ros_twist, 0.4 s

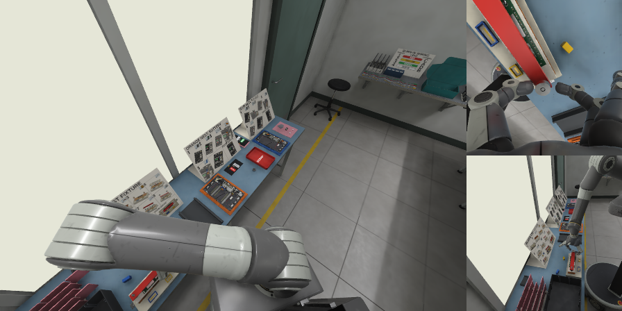R 262 410 88, 0 0 -100, 100 3 0, 38, tips 0 -31 157, 30 124 157, 0 30 160, -30 125 157. Base. Camera 16 137 1060, 62 -19 -76, -29 -96 0

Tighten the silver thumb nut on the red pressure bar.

twist: {linear: {x: 0.000, y: -0.001, z: 0.001}, angular: {x: 0.00, y: -0.01, z: 1.87}}
gripper: {position: 0.039}
thumb: {thumb_x: 0.000, thumb_y: -0.002, thumb_z: 0.002}
index: {index_x: 0.000, index_y: 0.000, index_z: 0.000}
middle: {middle_x: 0.000, middle_y: 0.000, middle_z: 0.000}
ring: {ring_x: 0.000, ring_y: 0.000, ring_z: 0.000}
cmd_vel: {linear: {x: 0.001, y: 0.000}, angular: {z: -0.002}}
